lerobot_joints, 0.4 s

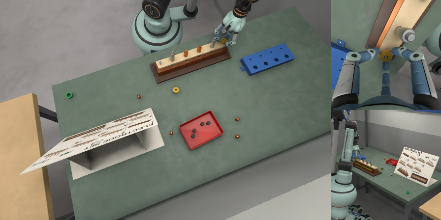R joints -57 2 118 -15 59 -123, 208 286 92, 1 -10 -100, -99 -15 0, 33, tips 0 -25 147, 21 11 146, -20 12 146. Torso joints 166. Base. Camera 716 -91 760, -30 4 -95, 19 98 -2
{"j1.pos": -56.9, "j2.pos": 2.2, "j3.pos": 117.7, "j4.pos": -15.1, "j5.pos": 59.3, "j6.pos": -123.3, "grip.pos": 23, "thumb_x.pos": 0.0, "thumb_y.pos": -25.2, "thumb_z.pos": 147.0, "index_x.pos": 21.5, "index_y.pos": 11.3, "index_z.pos": 146.2, "middle_x.pos": -20.4, "middle_y.pos": 12.2, "middle_z.pos": 145.9, "t1.pos": 165.8, "forward.pos": 0.0, "left.pos": 0.0, "turn_left.pos": 0.0}

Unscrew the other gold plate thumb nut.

{"j1.pos": -57.2, "j2.pos": 1.4, "j3.pos": 116.6, "j4.pos": -14.9, "j5.pos": 61.3, "j6.pos": -79.9, "grip.pos": 25, "thumb_x.pos": 0.0, "thumb_y.pos": -26.1, "thumb_z.pos": 147.0, "index_x.pos": 22.2, "index_y.pos": 12.1, "index_z.pos": 146.1, "middle_x.pos": -21.8, "middle_y.pos": 12.8, "middle_z.pos": 146.9, "t1.pos": 165.8, "forward.pos": 0.1, "left.pos": 0.2, "turn_left.pos": 0.0}
